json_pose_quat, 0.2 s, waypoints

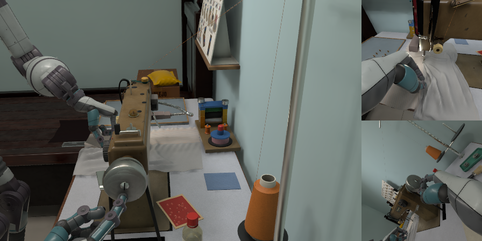R 547 -464 121, -2 100 8, 100 2 2, 0, tips 44 96 117, 48 133 150, 7 50 81. L 475 3 19, 18 -46 -87, -87 -49 8, 0, tips 23 -46 153, 25 -68 154, 9 -54 91. Base. Camera 752 -983 547, -3 91 -41, 100 3 -2
{"right": {"position": [0.547, -0.464, 0.121], "rotation": [0.520, -0.469, -0.488, -0.522], "gripper": 0.000, "thumb": [0.044, 0.096, 0.117], "index": [0.048, 0.133, 0.150], "middle": [0.007, 0.050, 0.081]}, "left": {"position": [0.475, 0.003, 0.019], "rotation": [0.162, 0.841, -0.476, 0.198], "gripper": 0.000, "thumb": [0.023, -0.046, 0.153], "index": [0.025, -0.068, 0.154], "middle": [0.009, -0.054, 0.091]}, "base": [0.000, 0.000, 0.000]}

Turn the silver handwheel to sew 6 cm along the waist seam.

{"right": {"position": [0.576, -0.446, 0.145], "rotation": [0.535, -0.464, -0.507, -0.491], "gripper": 0.001, "thumb": [0.044, 0.095, 0.117], "index": [0.040, 0.120, 0.154]}, "left": {"position": [0.476, 0.005, 0.015], "rotation": [0.164, 0.842, -0.476, 0.196], "thumb": [0.021, -0.046, 0.153], "index": [0.024, -0.070, 0.155]}}
